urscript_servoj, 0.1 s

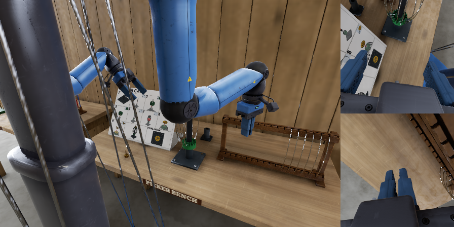R joints 32 -5 109 0 -103 -90, 353 -388 956, 0 0 -100, 85 -53 0, 9. L joints 4 -14 124 44 -104 -75, 353 83 1057, 6 -67 -74, -100 -9 0, 94. Torso joints 841. Base. Camera -331 -381 1309, 84 38 -40, 40 -92 -3
servoj([0.5649, -0.0884, 1.8959, 0.0016, -1.8051, -1.5711]) # right
rq_move(230) # right
servoj([0.0631, -0.2385, 2.1726, 0.7643, -1.8201, -1.3017]) # left
rq_move(0) # left
set_torso([0.841])
set_base([0.000, 0.000, 0.0000])

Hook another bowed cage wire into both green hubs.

servoj([0.6234, -0.0603, 1.8469, 0.0013, -1.7843, -1.4727]) # right
rq_move(229) # right
